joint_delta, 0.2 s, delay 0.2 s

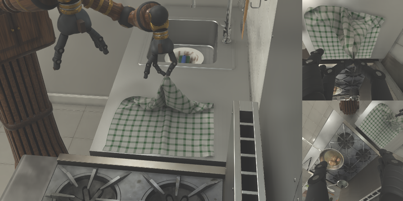R joints 111 -22 6 8 -115 -66, 666 29 583, 0 0 -100, 0 100 0, 126, tips 0 -75 145, 23 74 147, 0 74 147, -23 74 147. L joints 19 48 107 55 -103 -121, 542 434 263, 26 -9 -96, 69 71 13, 0, tips 0 11 145, 23 -78 145, 0 -6 145, -23 -78 145. Torso joints 939. Camera 1598 -367 1225, -63 43 -64, 59 80 -4

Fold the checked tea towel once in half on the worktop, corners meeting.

R500500500500500500500 L500483494486506497500t500491496i500501500m500512494r500499500
